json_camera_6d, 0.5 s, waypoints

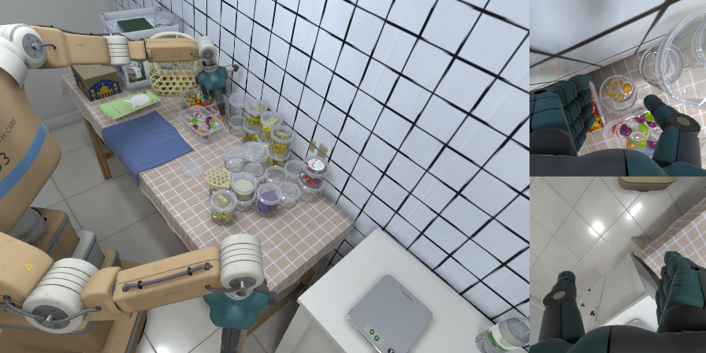R -73 322 738, -13 68 73, 6 -72 69, 156, tips 0 -96 181, 43 93 184, 14 93 184, -14 93 184, -43 93 184. L -210 -342 1483, 6 56 83, 35 77 -54, 99, tips 0 64 181, 43 -61 184, 14 -61 184, -14 -61 184, -43 -61 184. Camera 990, 13 -67 -73
{"right": {"position": [-0.073, 0.322, 0.738], "rotation": [-0.990, -0.134, -0.053, 0.061, -0.725, 0.686], "gripper": 0.156, "thumb": [0.000, -0.096, 0.181], "index": [0.043, 0.093, 0.184], "middle": [0.014, 0.093, 0.184], "ring": [-0.014, 0.093, 0.184], "little": [-0.043, 0.093, 0.184]}, "left": {"position": [-0.210, -0.342, 1.483], "rotation": [0.937, -0.316, 0.150, 0.345, 0.765, -0.543], "gripper": 0.099, "thumb": [0.000, 0.064, 0.181], "index": [0.043, -0.061, 0.184], "middle": [0.014, -0.061, 0.184], "ring": [-0.014, -0.061, 0.184], "little": [-0.043, -0.061, 0.184]}}

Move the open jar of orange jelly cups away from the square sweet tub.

{"right": {"position": [-0.073, 0.322, 0.738], "rotation": [-0.990, -0.134, -0.052, 0.062, -0.726, 0.685], "gripper": 0.156, "thumb": [0.000, -0.096, 0.181], "index": [0.043, 0.093, 0.184], "middle": [0.014, 0.093, 0.184], "ring": [-0.014, 0.093, 0.184], "little": [-0.043, 0.093, 0.184]}, "left": {"position": [-0.211, -0.322, 1.508], "rotation": [0.937, -0.314, 0.151, 0.345, 0.772, -0.534], "gripper": 0.100, "thumb": [0.000, 0.064, 0.181], "index": [0.043, -0.062, 0.184], "middle": [0.014, -0.062, 0.184], "ring": [-0.014, -0.062, 0.184], "little": [-0.043, -0.062, 0.184]}}
